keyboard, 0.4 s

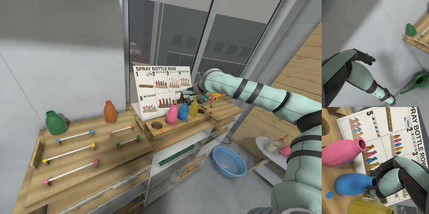R 179 278 495, 22 94 25, -73 -1 68, 19, tips 12 23 104, 17 55 105, 3 54 105. L -457 79 -53, 0 100 0, 50 0 -86, 81, tips 13 10 103, 18 -89 104, 3 -90 105. Base. Head -31 19. Camera 415, 8 55 83, 99 -15 0

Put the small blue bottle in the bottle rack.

R> d1 f7 w1 x14
